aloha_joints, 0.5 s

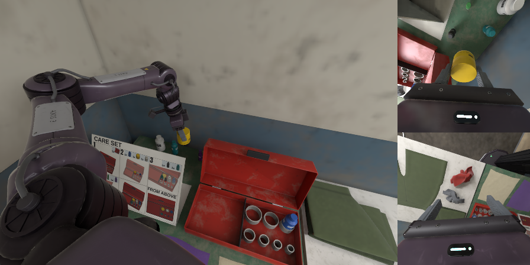R joints 15 130 -2 134 -70 38 89, 319 -351 412, 0 0 -100, -71 71 0, 110. L joints 103 79 -112 85 -71 10 56, 479 489 240, 16 -13 -98, 64 76 1, 57. Torso joints 853. Base. Head 43 43. Camera 115 58 769, 53 50 -68, 68 -73 0
[1.792, 1.382, -1.947, 1.478, -1.234, 0.170, 0.983, 0.52, 0.261, 2.272, -0.038, 2.336, -1.225, 0.655, 1.558, 1.00, 0.853, 0.000, 0.000, 0.000, 0.749, 0.750]

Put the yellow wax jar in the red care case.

[1.896, 1.446, -1.810, 1.781, -1.445, 0.129, 1.216, 0.40, 0.260, 2.272, -0.038, 2.335, -1.224, 0.654, 1.558, 1.00, 0.853, 0.000, 0.000, 0.000, 0.749, 0.752]
